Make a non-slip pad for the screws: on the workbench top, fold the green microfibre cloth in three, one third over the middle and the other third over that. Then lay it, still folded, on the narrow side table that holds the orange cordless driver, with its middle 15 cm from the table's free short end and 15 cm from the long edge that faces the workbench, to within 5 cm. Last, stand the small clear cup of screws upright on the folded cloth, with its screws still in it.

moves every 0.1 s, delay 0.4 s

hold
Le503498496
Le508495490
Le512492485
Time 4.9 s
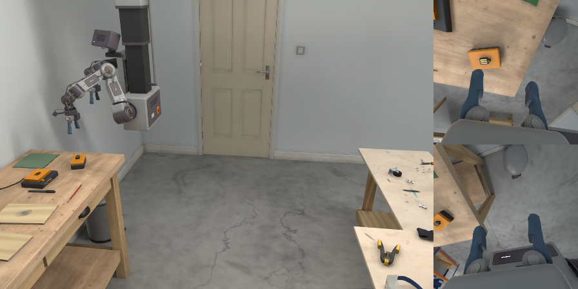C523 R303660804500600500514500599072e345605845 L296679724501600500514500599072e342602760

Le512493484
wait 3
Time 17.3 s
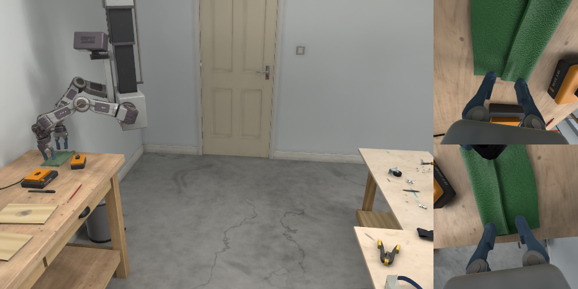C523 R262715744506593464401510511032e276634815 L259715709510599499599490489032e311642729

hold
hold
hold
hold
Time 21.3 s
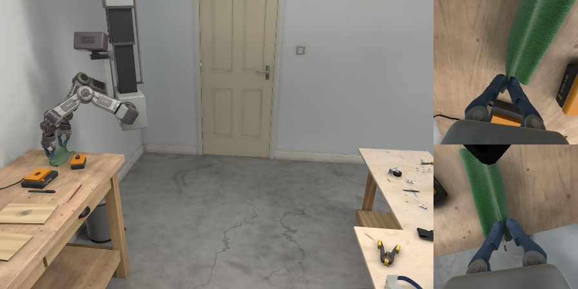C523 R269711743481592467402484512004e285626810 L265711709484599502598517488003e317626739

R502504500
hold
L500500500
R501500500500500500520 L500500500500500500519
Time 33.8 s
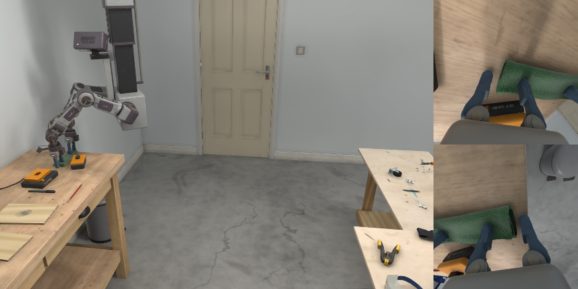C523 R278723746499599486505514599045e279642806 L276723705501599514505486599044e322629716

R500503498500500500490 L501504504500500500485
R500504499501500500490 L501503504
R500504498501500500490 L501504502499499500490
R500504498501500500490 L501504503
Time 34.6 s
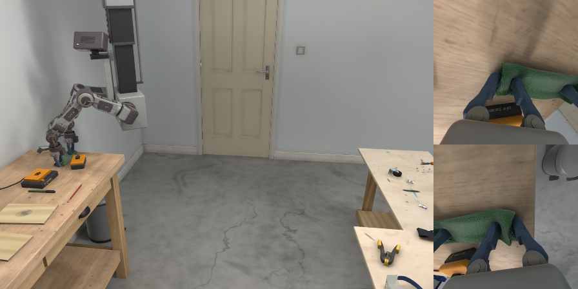C523 R278724743499599485505515599016e279643804 L276724707501599515506485599016e321628717

R500505499 L501504503499500500495
R501504500501500500500
R501504500
hold
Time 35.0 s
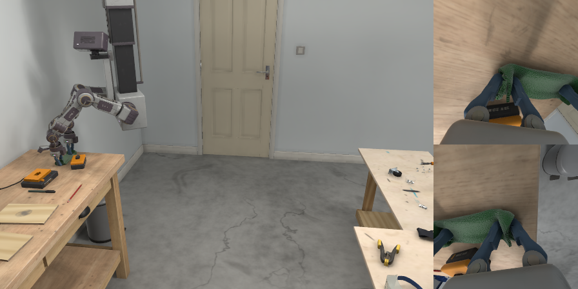C523 R277724742499599485505515599008e280644803 L276724708501599515506485599009e321628717

hold
hold
R501494500 L501494502
R501482500 L501483503
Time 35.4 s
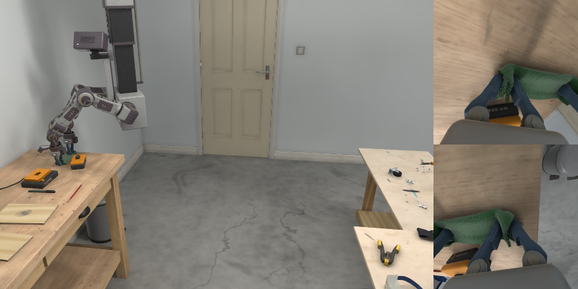C523 R277724742499599486505514599007e281644803 L275724709501599514506486599007e321628718

R501466500 L501466502
R499451500 L501451502
R498441502500499500500 L500441503500498500500
R497438507500496500500e507467514 L501438509500496500500
R493447520500490500500 L502447523500490499500
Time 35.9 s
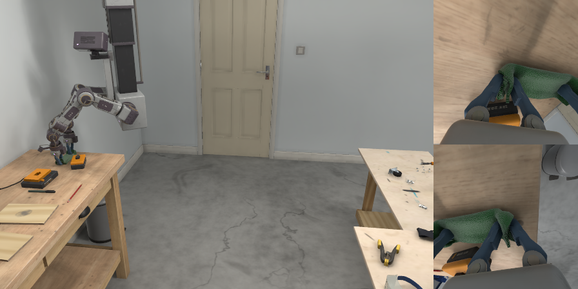C523 R278721742499599486505514599007e281641803 L276721709501599514505486599007e323625718

R487460533501484500500 L503459538500484499500
R482476543501480500500 L504475550500480499500
R480487548501477500500 L505486555500477500500
R480494549500476499500 L506494556501476500500
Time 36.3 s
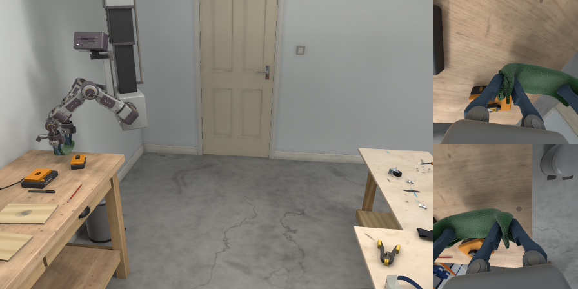C523 R277703743499599485503515599007e283631808 L276703711500599514503486599007e330615722

R479497550500475499500 L506497556501476500500
R479499550501475499500 L505498557501476500500
R479499550501476500500 L505498556501477499500e503496512
R481499547501477500500 L505498553501478499500e501497512
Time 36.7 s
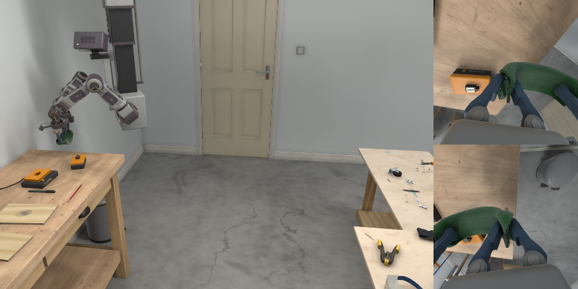C523 R271694756502599486482514597007e278625821 L277695726497599513481487597007e336609727

R483499542500479500500 L504498547501480500500e500498511
R488500529500485500500 L503499533500486500500e499499509
R494500517
L501500507
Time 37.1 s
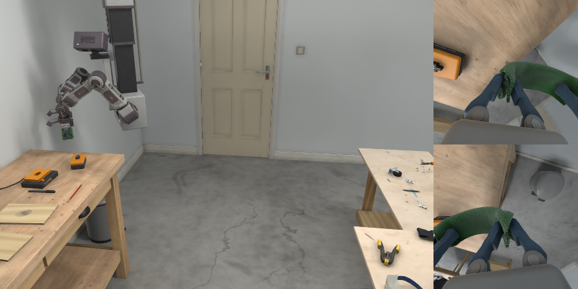C523 R264694772506599487457514589007e275622835 L278694744494599512457486589007e337607732

hold
hold
hold
hold
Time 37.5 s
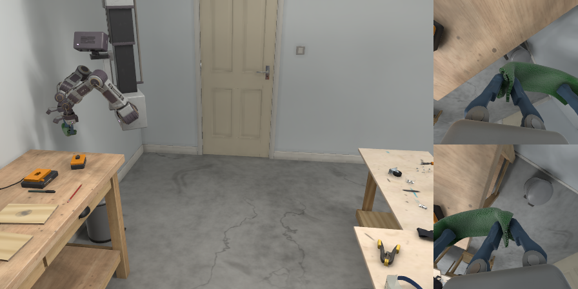C523 R261694781508599488444515581007e275621841 L279694754492599511444486581007e337607734

hold
hold
hold
hold
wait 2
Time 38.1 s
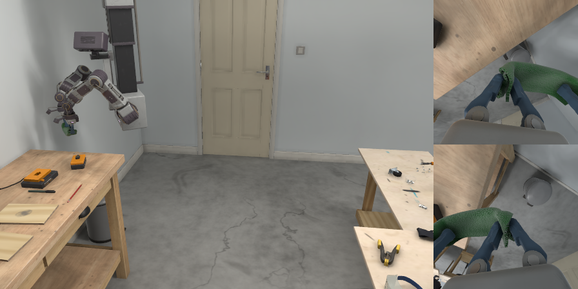C523 R261694781508599488443514581007e275621841 L279694754492599511444486581007e337607734

B497502503
B491505508
B484510516
B476515524
B469520531
B463524537
B458528543
L501500500500500500490 B453531548
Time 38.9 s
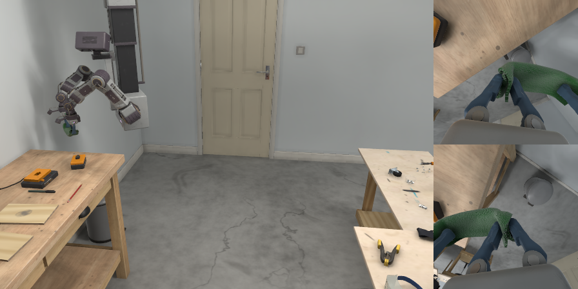C523 R266693777509599489441514579007e281621836 L286694751492599511441486580007e347607732

B448533553
B444535556
B442537559
B440539561
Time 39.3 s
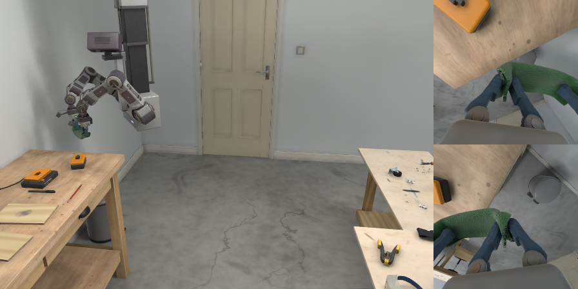C523 R288693764510599490432514572006e297621823 L311694740490599510432486572006e375607728

B439539562
B439538562
B440538561
R499500500 L499500500500499500500 B442537559
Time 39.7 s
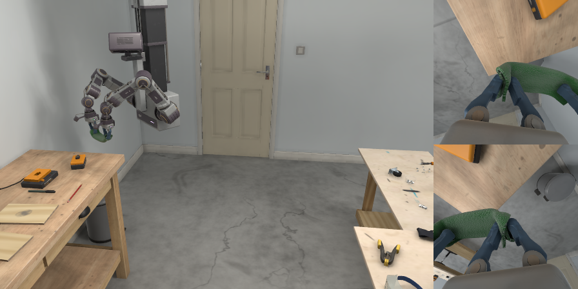C523 R323694749511599492421514560006e323621809 L349694730489599508421486560005e416607728

R500500500500500500490 B445535556
B449533552
B454530547
B459527542
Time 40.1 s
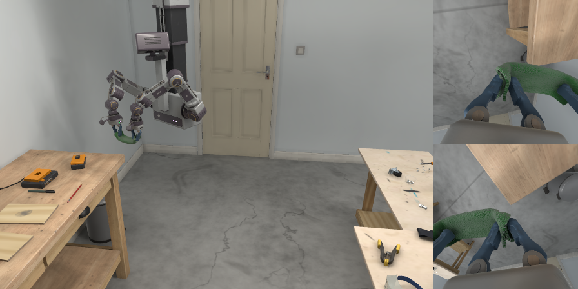C523 R363694740513599494412514544006e351621799 L392694726487599506412486545005e458607736

L499500500 B465523536
B471520530
B478515523
B485510516
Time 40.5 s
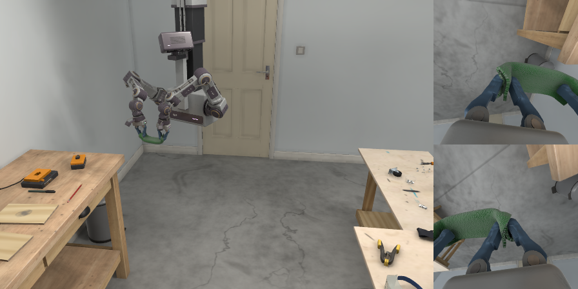C523 R397694738513599496406514531005e375621794 L428694728486599504406486531005e489607748

B493505508
R498500499 B499503503
B502505504
B502509509
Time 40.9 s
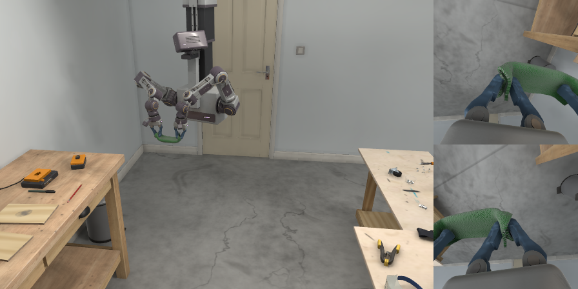C523 R416694739514599497404514523005e387621793 L447694732486599503404486523005e504607755

B503514514
B504519518
B505524523
B506529527
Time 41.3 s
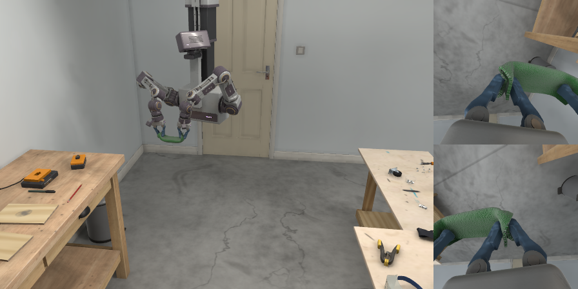C523 R418694738514599497403514522005e390621791 L450694731486599503403486521005e507607755

B507533531
B508537535
B509541540
B510545544
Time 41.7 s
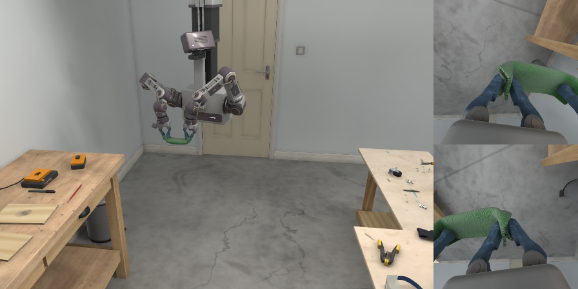C523 R430694730514599498402514516005e400621780 L462694724486599502402486516005e519607751

B510549547
B511552550
B511555553
B512559557
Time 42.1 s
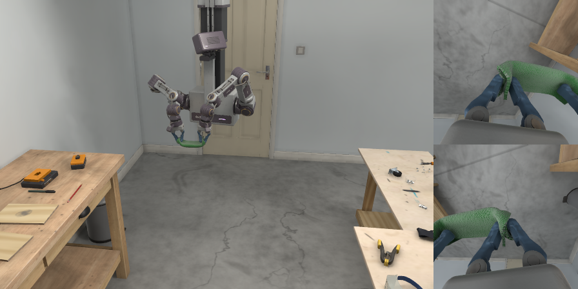C523 R453694715514599500401514506005e419621761 L486694714486599500401486505005e541607746

B512562560
B513565562
B513567564
R500500500499499500500 B513569566
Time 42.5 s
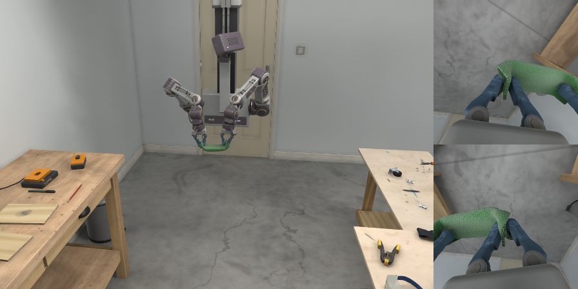C523 R488694700514599502401514491005e448621739 L520694703486599498402486490005e571607744

B513571569
R500500501 B514573570
B514574571
B514575572
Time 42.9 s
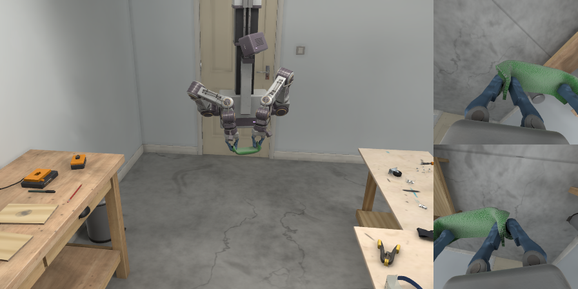C523 R533694688513599504405514473005e487621719 L565694698486599496405486472005e607607747

B514576573
B514576573
B514576573
B514576573
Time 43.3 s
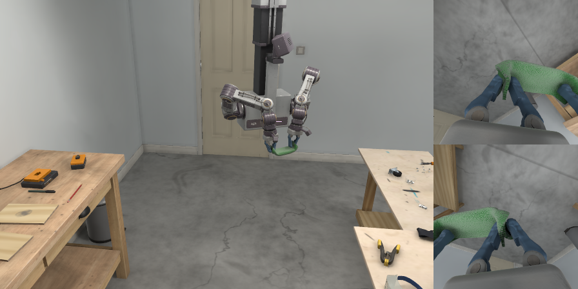C523 R585694686512599506413514453004e534621707 L614693701488599493413486453005e646607758

B514576573
B514575572
B514573570
B513572569
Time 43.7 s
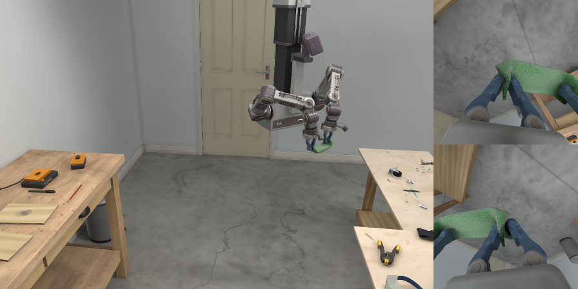C523 R639694694511599509425514435004e584621704 L664694716489599491425486436005e682607778

B513570568
B513568566
B513566563
B513564561
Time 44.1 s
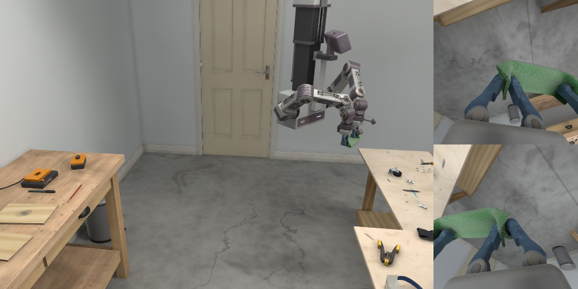C523 R688694714509599511440514421004e633621711 L708694740492599489440486421005e713607805

B512561558
B511557556
R499500500 B511554552
B511551549
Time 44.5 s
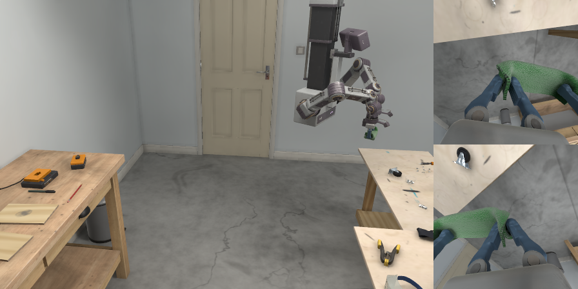C523 R728694740506599512456514411004e674621727 L743694769494599487456486411005e735607833

B510547545
B509543542
B508539538
B508535534
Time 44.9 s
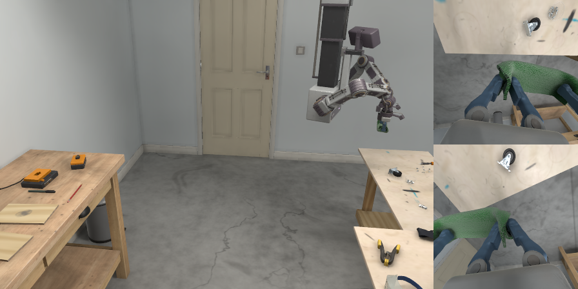C523 R758694768504599513471514405004e705621745 L768694799496599486471486405005e749607860

B507530529
B506526525
B505522521
B504517517
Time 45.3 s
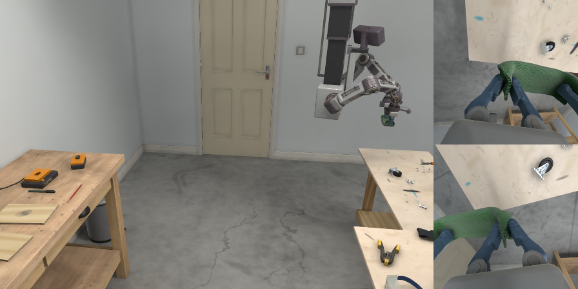C523 R777694791503599514483514402004e726621762 L783694824498599486482486403005e757607881

B503512512
B502507507
hold
hold
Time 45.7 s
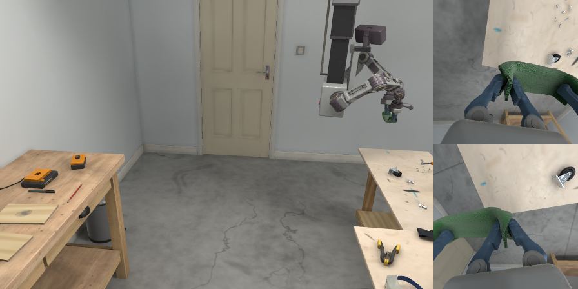C523 R787694806502599514490514401004e737621772 L790694839499599486489486402005e760607893

hold
hold
hold
R500515497 L501515497
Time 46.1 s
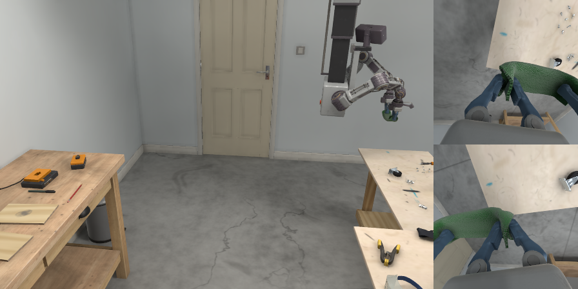C523 R789694810502599514492514401004e739621774 L792694843499599486491486401005e761607895

R500532494500500500500 L501532493500500500500
R500550490500501500500 L501550490500501500500
R501560488 L502560488
R500566486500502500500 L502566487
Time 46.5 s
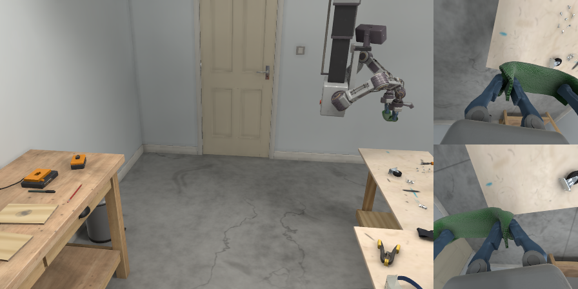C523 R789694810502599514492514401004e739622774 L792694842499599486491486401005e761607895

R500569486 L502569487500501500500
R500569486500502499500 L502569486
R500570485 L502570486499501499500
R500570485500502499500e514545495 L502569486499501499500e522556477
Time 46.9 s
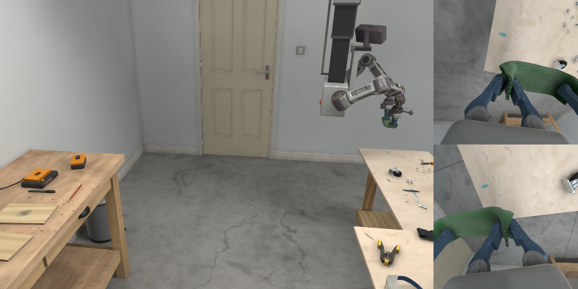C523 R789709807501599514490514401004e744630771 L792709839498599486490486401005e769616886

R500569486e513547497 L502569487499501499500e522561483
R500565489 L501565489e519560489
R500559492 L501559493500501499500e515557493
R500551495 L500551496e511550497
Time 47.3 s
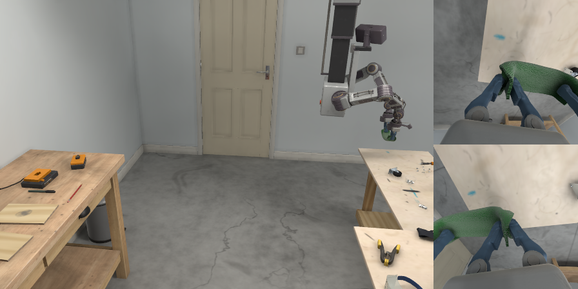C523 R789731802501599514488514402004e749643769 L793731835498599487489486402005e776632877

R500543497 L500543499
R500532499 L500533500
R500523499500501499540 L501524501500500499540
R499513497500500500540 L501514503500500500540
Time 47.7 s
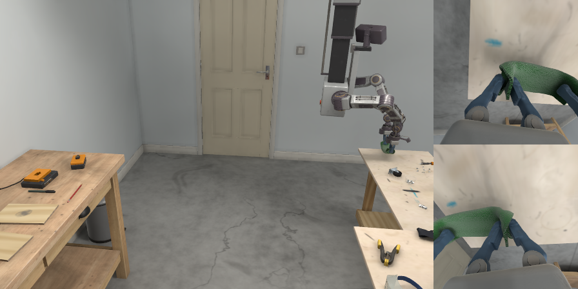C523 R790752799501599514487514402004e753657770 L794752831498599486487486402005e782650874

R500506494500500500540 L501506506500500500540
R499502492500500500540 L502501509500500500540
R499501491500500500540 L501500510500500500536
R498500490499500500535 L501500510
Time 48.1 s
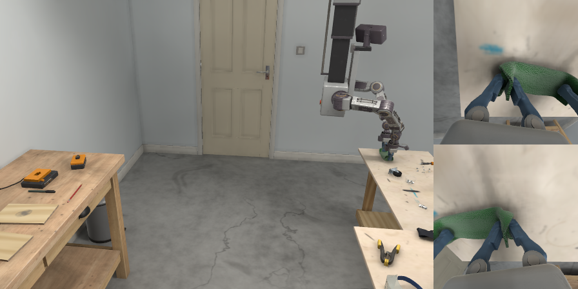C523 R790762799502599514487514402004e754663771 L794762831498599486487486402008e782659873

R498500490 L501500509
L501499506
R499500497500500500500
hold
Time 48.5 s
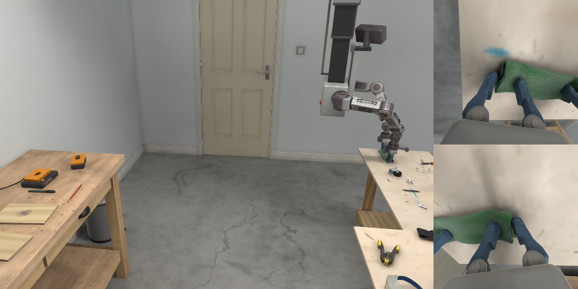C523 R789763796502599514487514402030e753663770 L794763834498599486487486402038e783658875

L500500501
hold
hold
R500488497499500500500 L500490503501500500500
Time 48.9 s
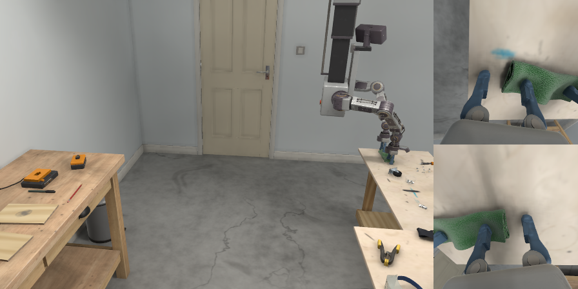C523 R789763794502599514487514402053e753663769 L794762836498599486487486402052e784657876

R499475492498500500500 L501479506502500499500
R499463481496502500500 L503468511503502499500
R499459468496504501500 L506463516504505499500
R500461452496508502500 L509462524505510499500
R500465439496511502500 L513464531505516499500
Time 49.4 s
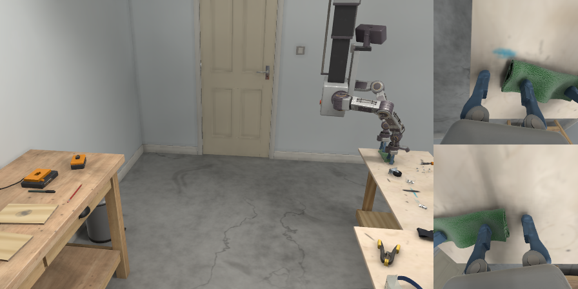C523 R789760793502599513487513402053e752660769 L794760837498599487487487402052e784655876

R500471428496513502500 L516468536505519499500
R500476424497514501520 L517470538505521499500
R499484421497514501500 L518471539505522498500
R499491420496514502500 L518471539505522498500
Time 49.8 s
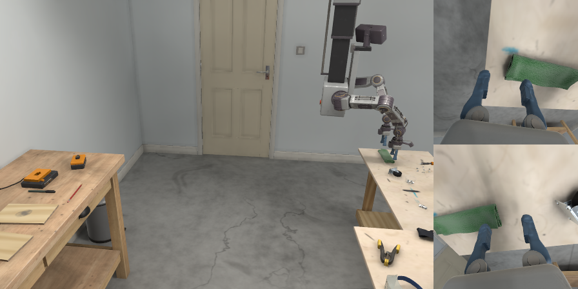C523 R789747780502600508480508402053e747650763 L797748843499600491478491403052e783643880

R499500419496514502500 L517473537504521498500
R500506421496514502500 L515476533504519499500
R500509429496513501500 L511484523
R500508442496511500500 L506491512502507500500
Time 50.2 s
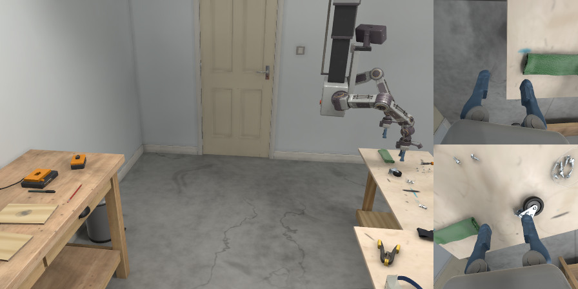C523 R789741756501600505465505406057e742648758 L802739855500600496456497410052e782633886

R500506462
hold
hold
hold
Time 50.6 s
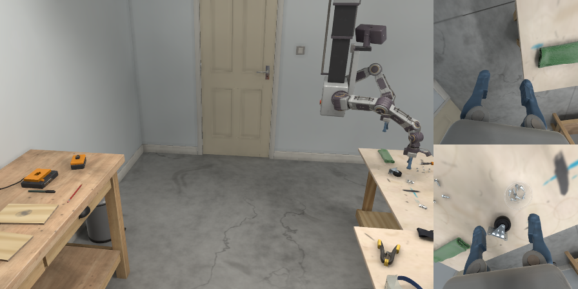C523 R789743733500600502452501412072e744656758 L806733864500600499442500419052e780627889

hold
hold
R501510499
R503520498
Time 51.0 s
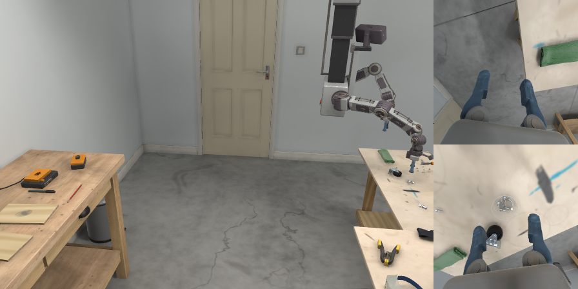C523 R789744728500600500450500414072e744659758 L806732864500600500441500419052e780627889

R503528498
R503531498
R502531499
R501530499e503538512
R501528500e501538513
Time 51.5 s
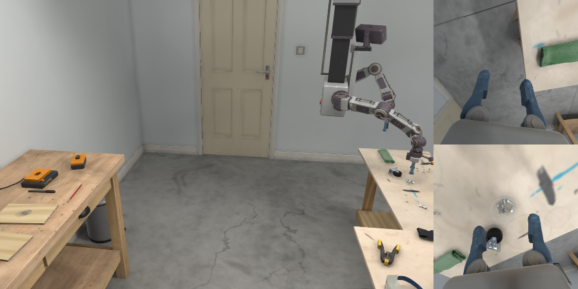C523 R790749727500600500450500414072e746664759 L806732864500600500441500419052e780627889

R501526500e499537513
R500518500
hold
hold
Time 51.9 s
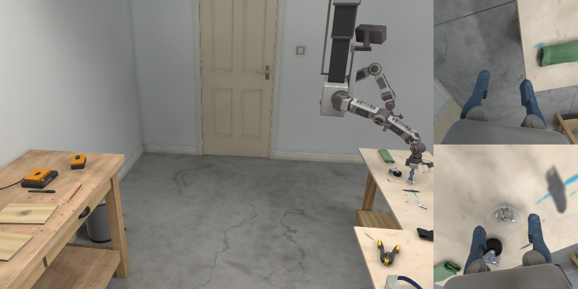C523 R791758727500600500449500414072e747676763 L806732864500600500441500419052e780627889

R501501499500500500485 L500500500
hold
hold
hold
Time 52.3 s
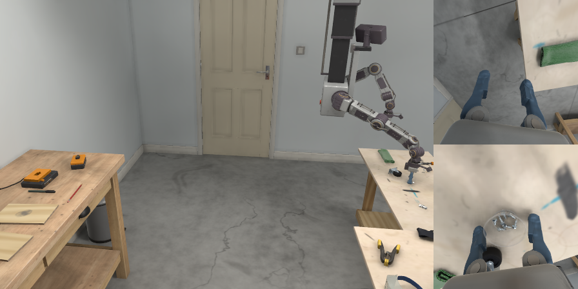C523 R790763727500600500449500414072e746682765 L806732864500600500441500419052e780627889

hold
hold
hold
R500500500500500500493
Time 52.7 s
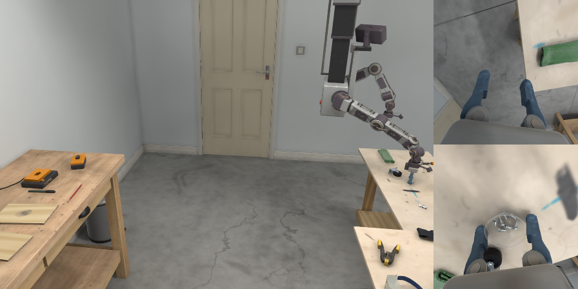C523 R791763727500600500449500414064e746683766 L806732864500600500441500419052e780627889

hold
hold
hold
hold
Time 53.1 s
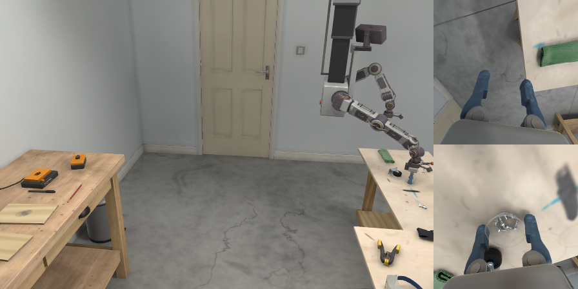C523 R791763727500600500449500414061e746683766 L806732864500600500441500419052e780627889

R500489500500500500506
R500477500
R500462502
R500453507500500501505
